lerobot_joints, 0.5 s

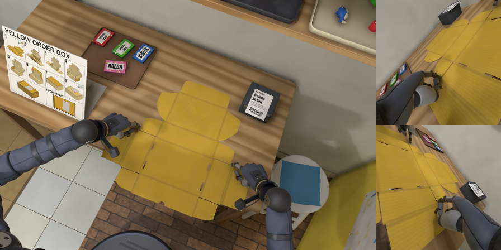R joints 21 40 -20 102 55 -70 -14, 533 -246 822, 0 1 -100, 78 62 1, 0, tips 32 78 94, 29 110 122, 6 40 64, -10 37 59, -22 37 55. L joints 27 48 -40 111 38 -64 25, 521 214 815, 0 -1 -100, -94 33 -1, 0, tips 32 -78 95, 29 -109 122, 5 -41 64, -10 -37 58, -22 -37 55. Torso joints 676. Base. Camera 223 -83 1812, 40 9 -91, 38 -92 8
{"right_j1.pos": 20.8, "right_j2.pos": 40.5, "right_j3.pos": -19.9, "right_j4.pos": 102.5, "right_j5.pos": 55.2, "right_j6.pos": -69.7, "right_j7.pos": -14.5, "right_grip.pos": 0, "right_thumb_x.pos": 32.4, "right_thumb_y.pos": 78.3, "right_thumb_z.pos": 94.5, "right_index_x.pos": 28.7, "right_index_y.pos": 110.1, "right_index_z.pos": 121.6, "right_middle_x.pos": 5.6, "right_middle_y.pos": 40.3, "right_middle_z.pos": 63.8, "right_ring_x.pos": -9.7, "right_ring_y.pos": 37.3, "right_ring_z.pos": 59.2, "right_little_x.pos": -21.7, "right_little_y.pos": 37.4, "right_little_z.pos": 54.8, "left_j1.pos": 26.7, "left_j2.pos": 47.7, "left_j3.pos": -39.6, "left_j4.pos": 111.2, "left_j5.pos": 38.5, "left_j6.pos": -64.0, "left_j7.pos": 25.5, "left_grip.pos": 0, "left_thumb_x.pos": 32.4, "left_thumb_y.pos": -78.2, "left_thumb_z.pos": 94.7, "left_index_x.pos": 29.3, "left_index_y.pos": -108.8, "left_index_z.pos": 121.8, "left_middle_x.pos": 5.0, "left_middle_y.pos": -40.7, "left_middle_z.pos": 64.0, "left_ring_x.pos": -9.7, "left_ring_y.pos": -37.4, "left_ring_z.pos": 58.4, "left_little_x.pos": -22.0, "left_little_y.pos": -37.2, "left_little_z.pos": 54.6, "t1.pos": 675.9, "forward.pos": 0.0, "left.pos": 0.0, "turn_left.pos": 0.0}

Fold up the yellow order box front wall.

{"right_j1.pos": -0.2, "right_j2.pos": 43.1, "right_j3.pos": -12.0, "right_j4.pos": 120.3, "right_j5.pos": 55.4, "right_j6.pos": -53.6, "right_j7.pos": -14.5, "right_grip.pos": 0, "right_thumb_x.pos": 32.3, "right_thumb_y.pos": 78.5, "right_thumb_z.pos": 94.4, "right_index_x.pos": 28.6, "right_index_y.pos": 110.3, "right_index_z.pos": 121.8, "right_middle_x.pos": 5.8, "right_middle_y.pos": 40.7, "right_middle_z.pos": 63.9, "right_ring_x.pos": -9.8, "right_ring_y.pos": 37.1, "right_ring_z.pos": 58.7, "right_little_x.pos": -21.2, "right_little_y.pos": 37.5, "right_little_z.pos": 54.5, "left_j1.pos": 34.3, "left_j2.pos": 44.4, "left_j3.pos": -42.4, "left_j4.pos": 110.7, "left_j5.pos": 47.5, "left_j6.pos": -67.2, "left_j7.pos": 14.2, "left_grip.pos": 0, "left_thumb_x.pos": 33.2, "left_thumb_y.pos": -77.9, "left_thumb_z.pos": 94.5, "left_index_x.pos": 28.5, "left_index_y.pos": -110.2, "left_index_z.pos": 121.7, "left_middle_x.pos": 4.9, "left_middle_y.pos": -40.7, "left_middle_z.pos": 63.9, "left_ring_x.pos": -9.8, "left_ring_y.pos": -37.5, "left_ring_z.pos": 58.4, "left_little_x.pos": -21.8, "left_little_y.pos": -37.3, "left_little_z.pos": 54.4, "t1.pos": 675.9, "forward.pos": 0.1, "left.pos": 0.0, "turn_left.pos": 0.0}
